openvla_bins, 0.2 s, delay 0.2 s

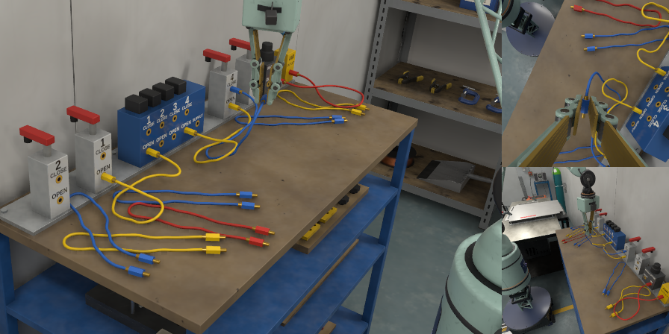R 33 -173 1608, -7 88 48, -98 -16 15, 15. Base. Camera 823, 9 -87 -48

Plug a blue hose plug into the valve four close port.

102 124 137 135 70 96 0 128 128 128
